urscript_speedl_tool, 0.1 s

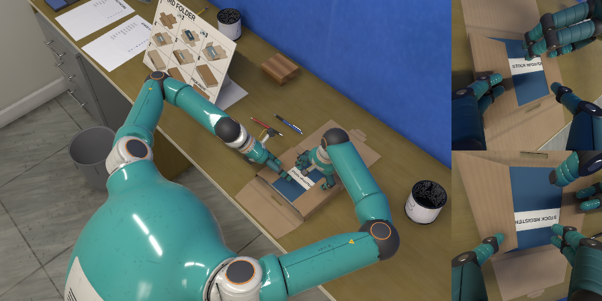R 189 1249 823, -15 97 18, -62 -24 74, 77, tips 0 -46 145, 12 48 147, -12 48 147. L 91 1235 836, 67 73 -13, 34 -46 -82, 78, tips 0 49 145, 12 -47 146, -12 -45 147. Base. Camera 1302, -5 80 60, 100 7 0

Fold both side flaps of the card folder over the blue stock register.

speedl(in_tool([0.001, -0.015, -0.002, 0.00, 0.00, 0.00]), a=5) # right
rq_move(94) # right
set_thumb([0.000, -0.011, 0.000]) # right
set_index([0.000, 0.000, 0.000]) # right
set_middle([0.000, 0.000, 0.000]) # right
speedl(in_tool([0.003, -0.010, -0.004, 0.00, 0.00, 0.00]), a=5) # left
rq_move(93) # left
set_thumb([0.000, 0.000, 0.000]) # left
set_index([0.000, 0.000, 0.000]) # left
set_middle([0.000, 0.000, 0.000]) # left
set_base([0.000, 0.000, 0.00])
